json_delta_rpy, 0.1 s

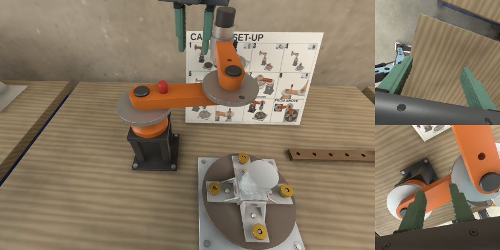R 537 -12 321, 0 0 -100, -25 -97 0, 36. L 267 483 206, 0 0 -100, 100 6 0, 72. Base. Head 0 50. Camera 210 0 468, 64 0 -77, 0 -100 0

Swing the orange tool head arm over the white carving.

{"right": {"position": {"x": 12.6, "y": -18.4, "z": -0.7}, "rotation": {"roll": 0.1, "pitch": 0.1, "yaw": 3.4}}}
